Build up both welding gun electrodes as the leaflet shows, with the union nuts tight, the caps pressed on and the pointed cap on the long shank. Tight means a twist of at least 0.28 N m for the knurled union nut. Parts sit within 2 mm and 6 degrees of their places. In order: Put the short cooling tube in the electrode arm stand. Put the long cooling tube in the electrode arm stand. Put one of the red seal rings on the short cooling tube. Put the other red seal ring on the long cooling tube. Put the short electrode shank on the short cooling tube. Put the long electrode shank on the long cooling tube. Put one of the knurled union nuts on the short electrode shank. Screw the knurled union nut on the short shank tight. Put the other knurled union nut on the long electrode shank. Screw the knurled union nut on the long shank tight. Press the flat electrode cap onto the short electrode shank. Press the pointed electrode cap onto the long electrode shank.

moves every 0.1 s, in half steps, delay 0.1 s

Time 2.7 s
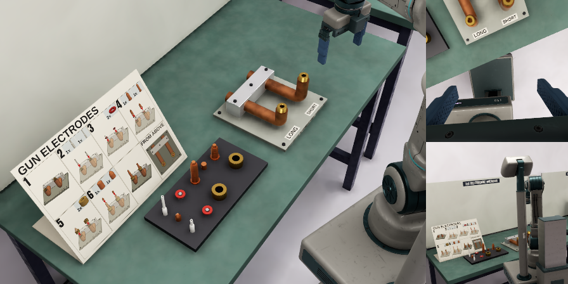C548 R568702509499600501582500557110e600636427

hold
R489506491
R471514475498500499460
R444526455498498499460
R424538438500498500460
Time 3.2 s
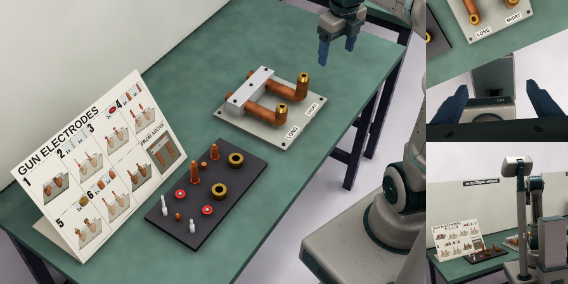C548 R562705504500600500582500558070e600636426

R412544428500498500469
R407546424500498500500
R404548424500496500500
R404548424
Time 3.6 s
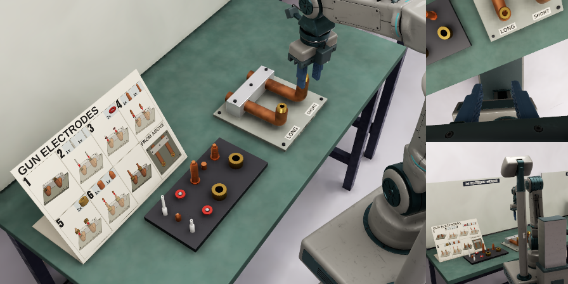C548 R543714489501600500581499559039e599636425

R404548424499496502500
R404548424499496502500
R404548424499496502500
R404546424500496500500
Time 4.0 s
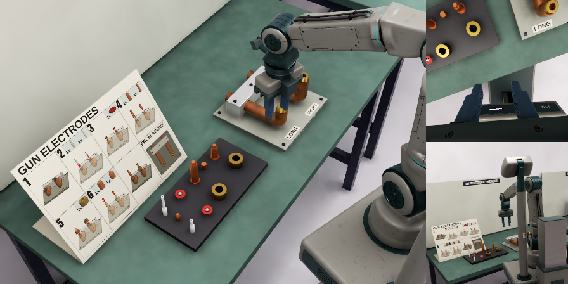C548 R523725474501600500579500561039e594636432

R404548421502496501500
R403548423500496503500
R404548424499496502500
R404548424499496502500
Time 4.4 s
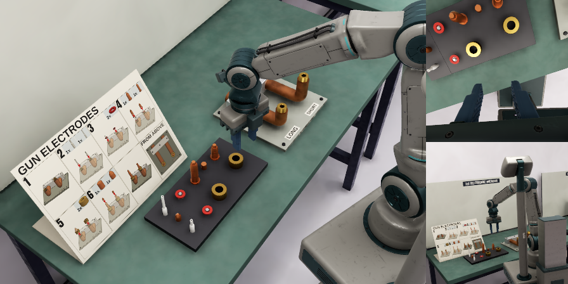C548 R506733460500600500578500563039e585638441

R404550424
R406548423502496501500e405542535
R407550427
R410552429
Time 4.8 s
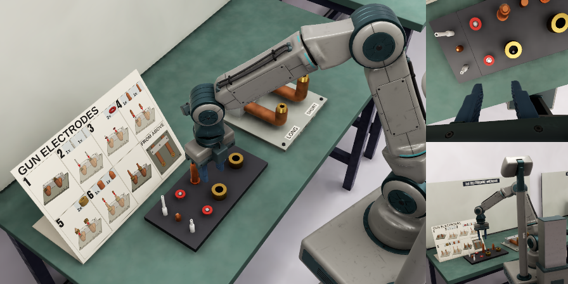C548 R483744442501600500576499565039e561648451

R429550445499498502500
R453544463
R476530485
hold
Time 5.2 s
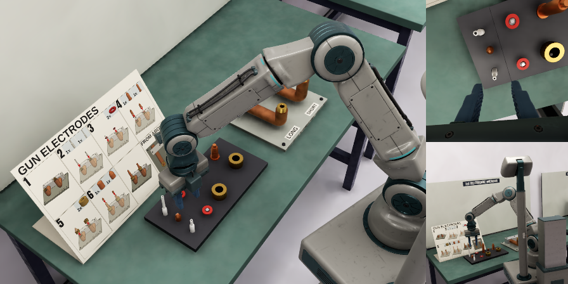C548 R472753434500600500575500566039e548655451

R498502499
hold
R500500500500500500485
R504512498
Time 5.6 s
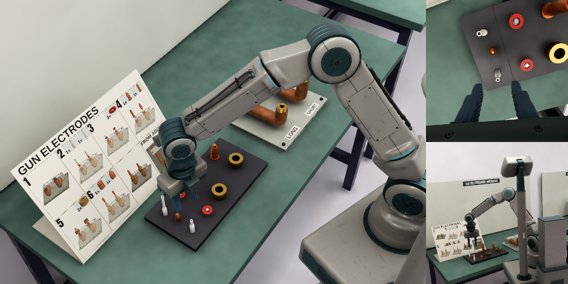C548 R472754434500600500575500566039e548656451

R511534491
R513560488
R509578489
R507576495
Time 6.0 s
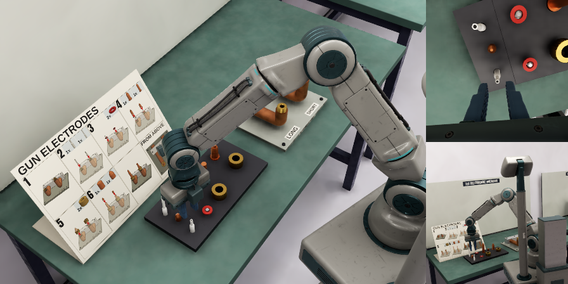C548 R474765432500600500575500566024e545658451

R505560497
R501534498
R500514500
hold
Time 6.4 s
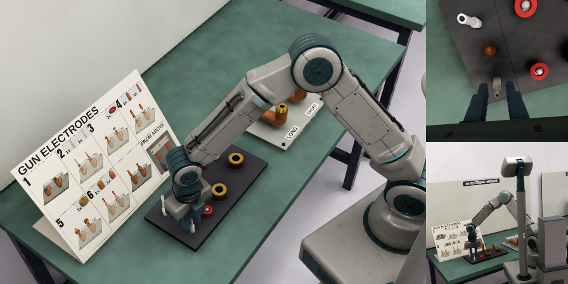C548 R474773431500600500575500566024e541661451

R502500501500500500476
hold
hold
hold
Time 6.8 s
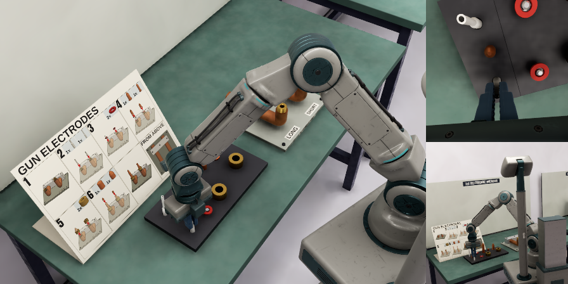C548 R474773431500600500575500566006e541661451

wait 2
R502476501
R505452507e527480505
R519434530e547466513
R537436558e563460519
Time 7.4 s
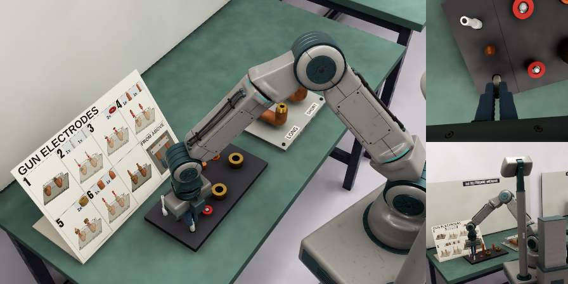C548 R474769432500600500575500566006e543659451

R555444581e576456522
R565458594e577462523
R569468601
R571474602
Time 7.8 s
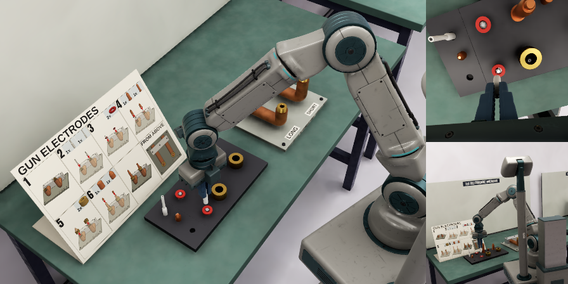C548 R487757449500600500575500566006e562649456

R571476602
R569476601
R568474602
R571474602
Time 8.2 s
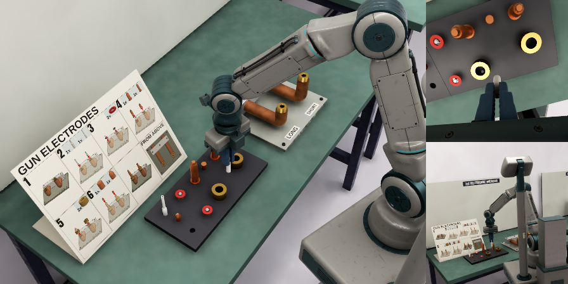C548 R500752467500600500575500566006e572645457

R571476602
R571476602
R568476602500500500500
R568476602
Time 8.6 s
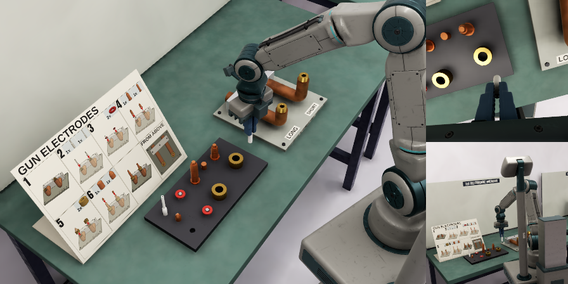C548 R515747488500600500575500566006e582642457

R570476604e533500520
R571476602e532504524
R571476602
R569478601
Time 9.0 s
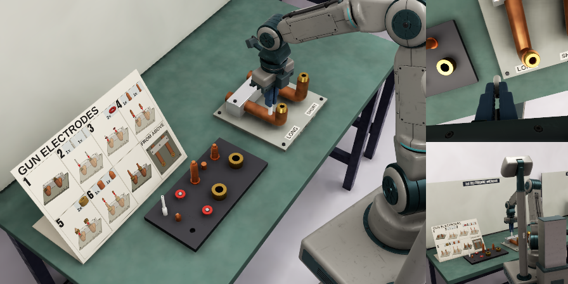C548 R531741512500600500575500566006e591643462

R569478601
R571478602
R568480599
R561486591
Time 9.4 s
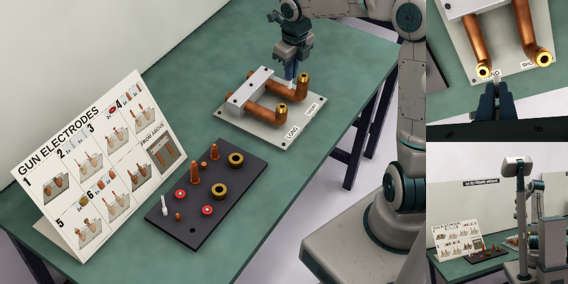C548 R546737533500600500575500566006e595645469

R547500568
R531512544
R513512522
hold
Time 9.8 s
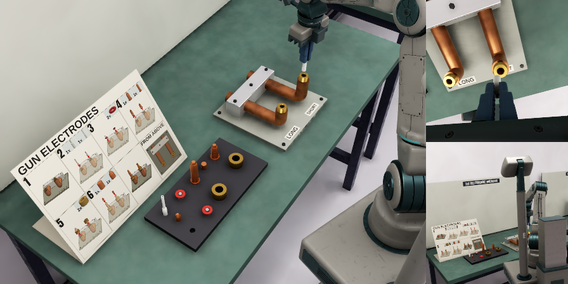C548 R555737546500600500575500566006e597649475

R502500501
hold
R500500500
R498510499
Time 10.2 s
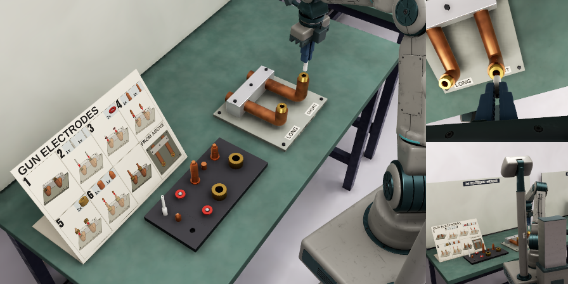C548 R555737546500600500575500566006e597649475

R497520497
R498528499
R500528500
R500528500
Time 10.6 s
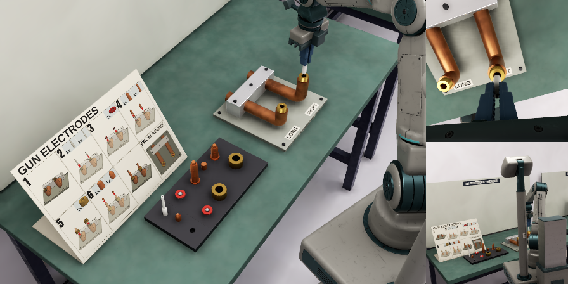C548 R555741546500600500575500566006e597650477

R500526500
R498524499
R500518497
R501510498
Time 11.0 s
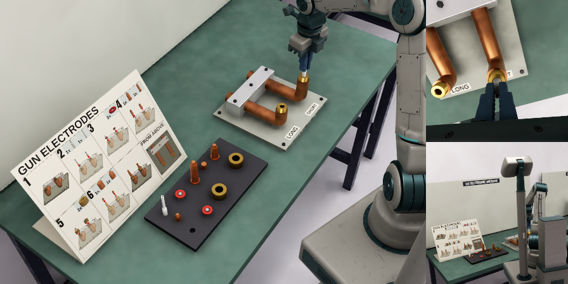C548 R555746546500600500575500566006e597650478

hold
R500504500
hold
R500504500498500499518
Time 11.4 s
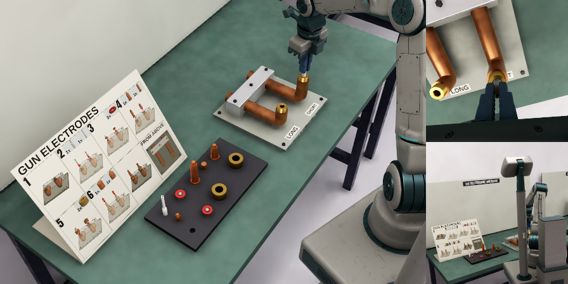C548 R555747546500600501575500566006e597651478

R500502500
R500500500
R500494500
R500492500
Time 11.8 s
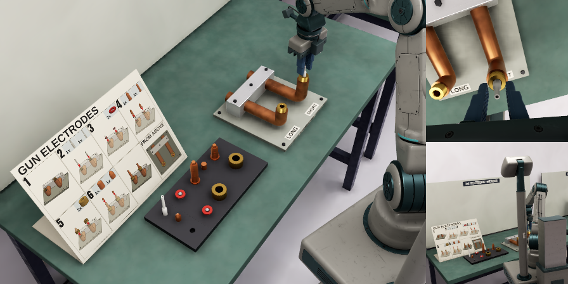C548 R555747546500600500575500566024e596651479

R500476500
R497456495
R483438480e505482473
R466438463
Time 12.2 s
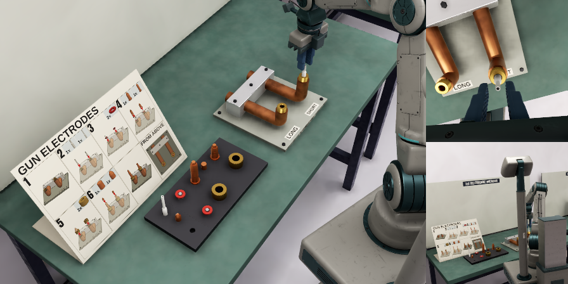C548 R553739544500600500575500566024e597649475

R443462441
R423490421
R412510409
R411518407
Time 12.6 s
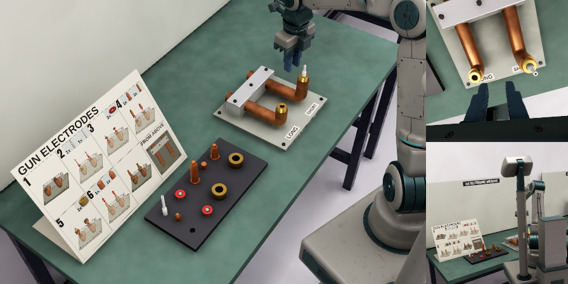C548 R539735530500600500575500566024e592645468

R413520408
R413520408
R411520407
R411520407
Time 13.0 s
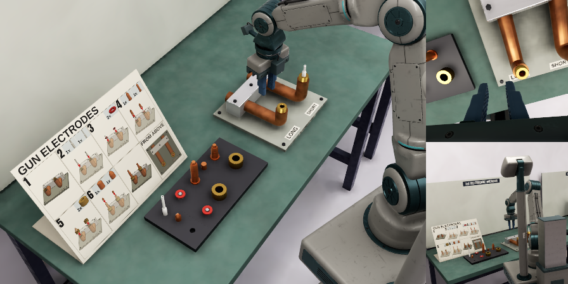C548 R520739511501600500575500566024e585644464

R413520408
R413520408e457512501
R413520408502500501500e453516502
R410520408
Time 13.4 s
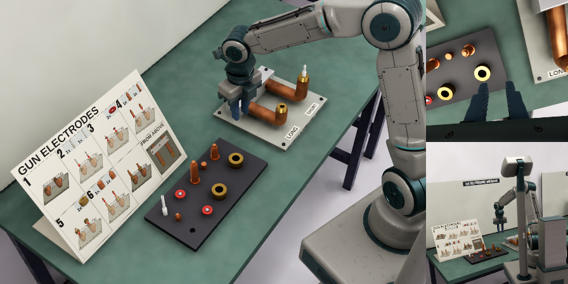C548 R502744492500600500575500566024e576647464

R411520407
R411522407
R413522408
R412520409
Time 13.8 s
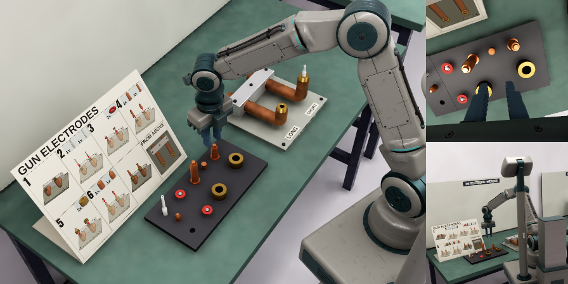C548 R483748472500600500575500566024e562652463

R413520408
R413522408
R416524410
R424526420e430548477
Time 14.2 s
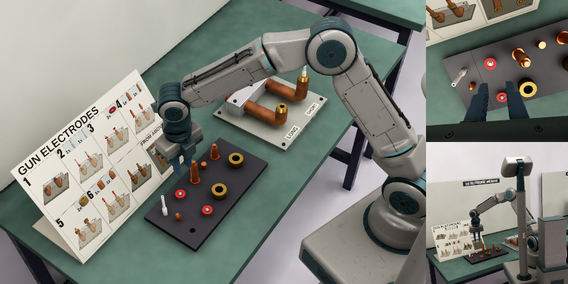C548 R465752454500600500575500566024e546660458

R444530439e445542485
R464530462
R483520483
hold
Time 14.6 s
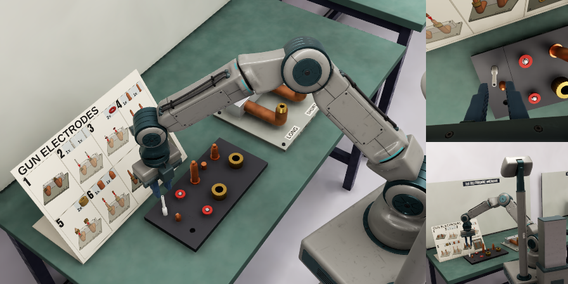C548 R456758445500600500575500566024e538666456

hold
hold
hold
hold
R500516500
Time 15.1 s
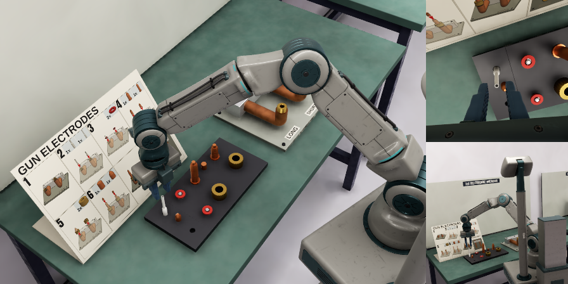C548 R456758445500600500575500566024e537667456

R498538499
R498556499
R500562500
R502554501
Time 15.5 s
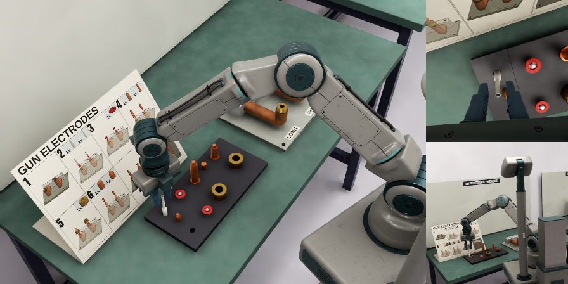C548 R456766444500600500575500566024e535670456

R502540501
R500520500
hold
hold
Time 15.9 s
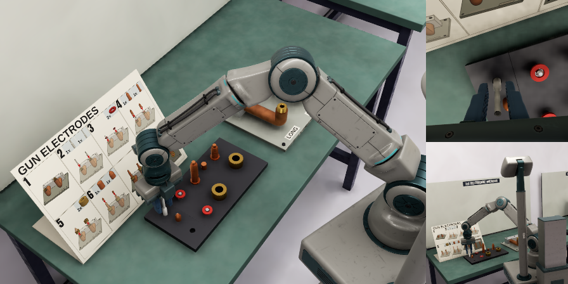C548 R456773445500600500575500566024e532673457

R503500500500500500476
hold
R500498500
hold
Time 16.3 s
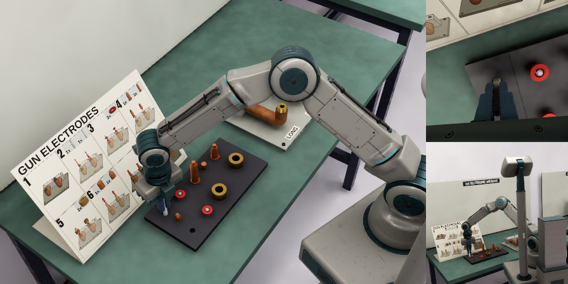C548 R456773445500600500576500566007e532673457

R500500500
hold
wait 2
R502474501
R503446503
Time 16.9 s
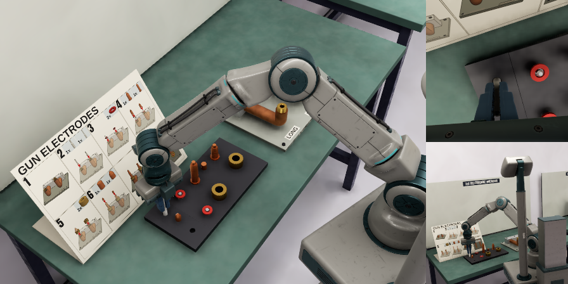C548 R456773445500600500575500566006e532673457

R514416514
R531404531
R553408552e568444518
R568424568e577444523
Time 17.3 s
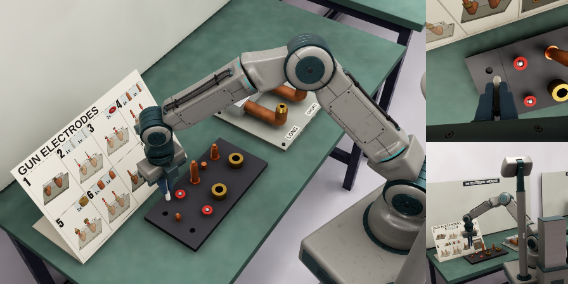C548 R462754450499600500575500566006e543662458

R580444579e580448523
R586458584
R589472586
R590480589
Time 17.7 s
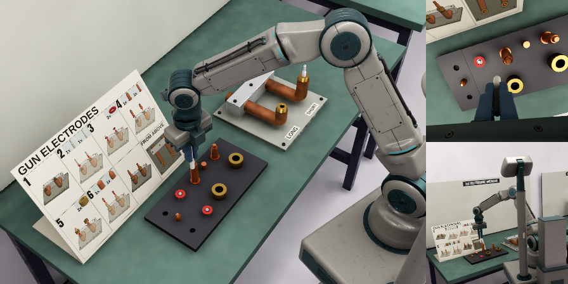C548 R477745465499600500575500566006e556654461

R593488589
R591490590
R591494590
R593496589
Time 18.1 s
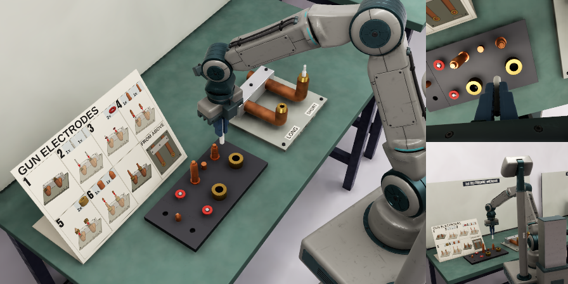C548 R499742485500600500575500566006e574646461

R593496589
R593494589
R590494589e545494512
R590496589
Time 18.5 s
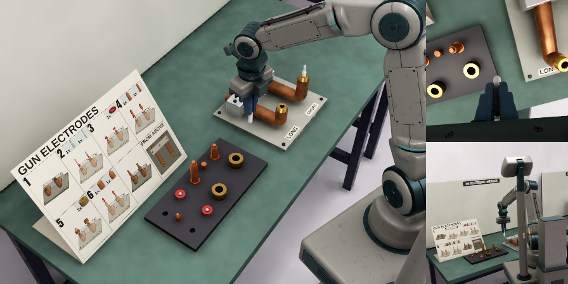C548 R518741504500600500575500566006e584644462

R589500586
R583504578
R562512560
R540520539
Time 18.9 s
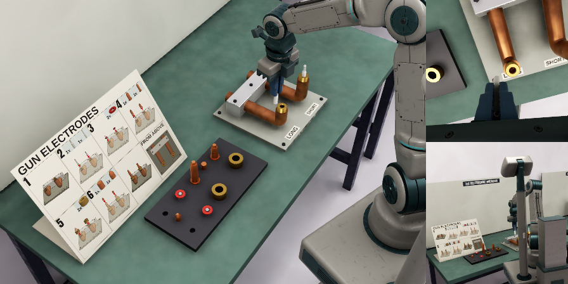C548 R533742518500600500575500566006e590643464

R517516517500500500500
R506506505
R500500500
hold
hold
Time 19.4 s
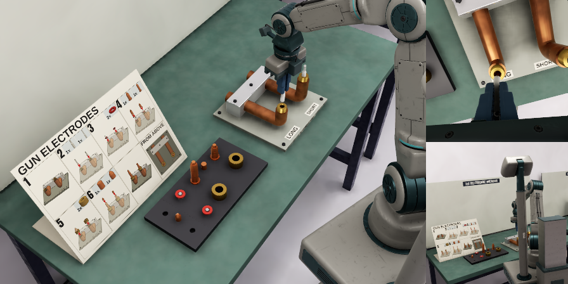C548 R537744522500600500575500566006e591644466

hold
R501510498
R504522498
R503528500498500499500
R500528500
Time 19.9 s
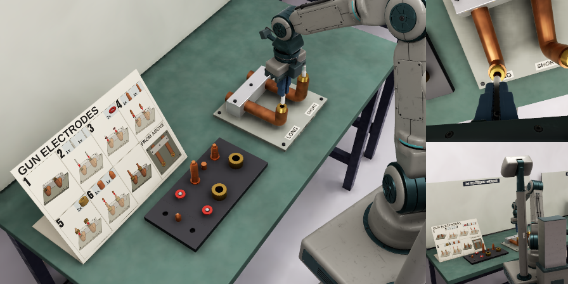C548 R537747521500600500575500566006e591645467

R500528500
R500526500
R501526498
R501520498
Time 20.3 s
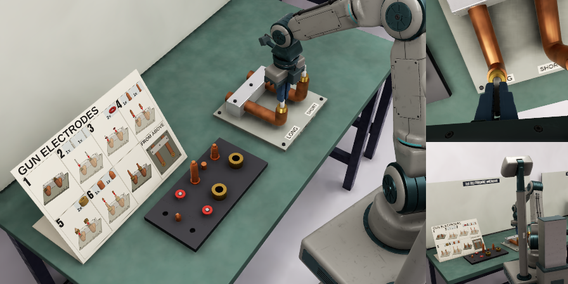C548 R537753522500600500575500566006e590646470

R501510498
hold
hold
R501500498500500500516
R501498498
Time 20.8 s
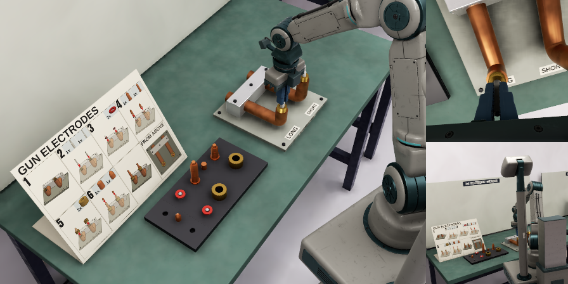C548 R537755522500600500575500566006e589647471

R500496500
R499492502
R500476500
R500454500500500500522
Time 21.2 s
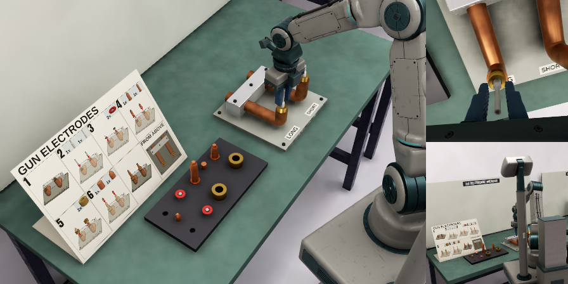C548 R537754522500600500575500566022e589647471

R497428497
R494418492
R484438476
R469474456
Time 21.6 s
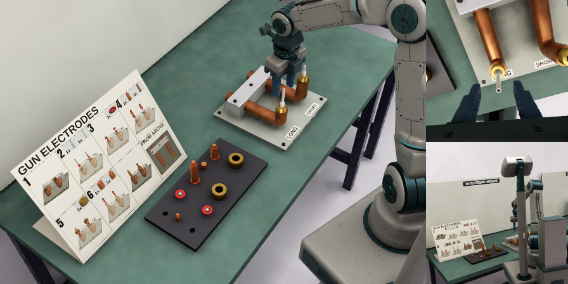C548 R536739520500600500575500566044e591643462

R453506432
R440524413
R435532400
R432534398e474504494
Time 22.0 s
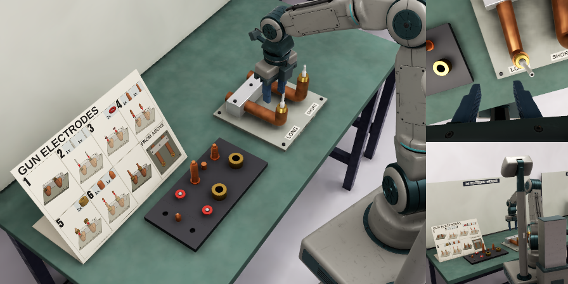C548 R526741505500600500575500566044e587642458

R432532398
R431532399
R430534396
R432534398
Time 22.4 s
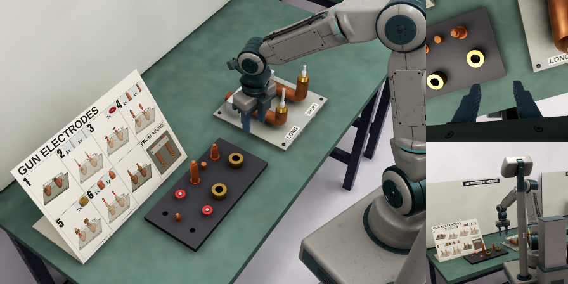C548 R511748484500600500575500566044e579643458

R432534398
R431534399
R432538401
R435544403500500500500
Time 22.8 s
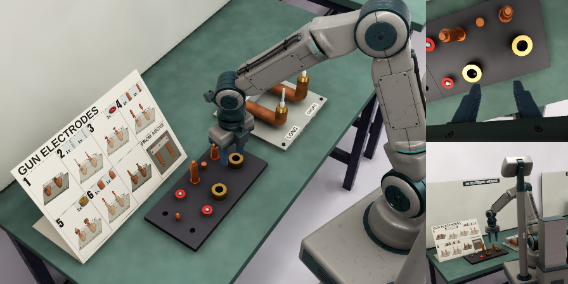C548 R499754466500600500575500566044e570646457

R442556411e425538499
R448566425e425540499
R468564452e440536499
R484550473e460526500
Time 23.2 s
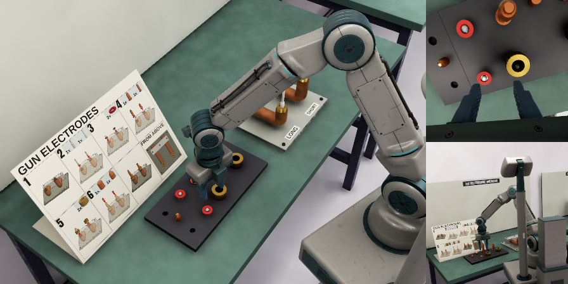C548 R485767446501600500576500565044e552655457

R496528492
R500510500
hold
hold
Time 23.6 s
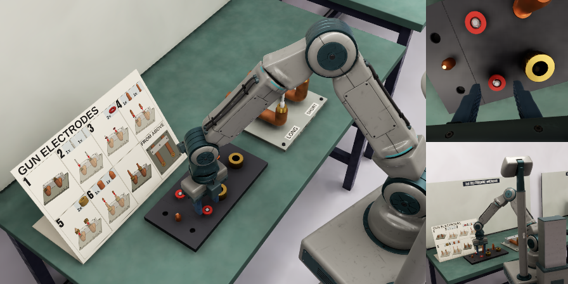C548 R484772444500600500576500565044e549657457

hold
R500510500
R500522500
R497526500
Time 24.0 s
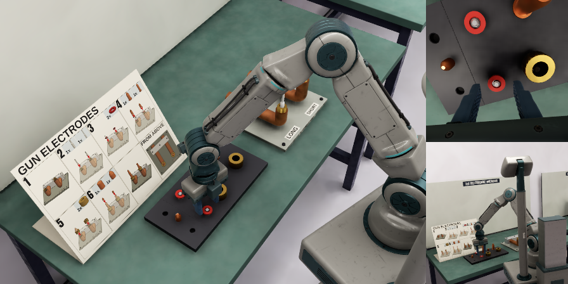C548 R484774445500600500576500565044e548658458

R500522500
R500512500
hold
hold
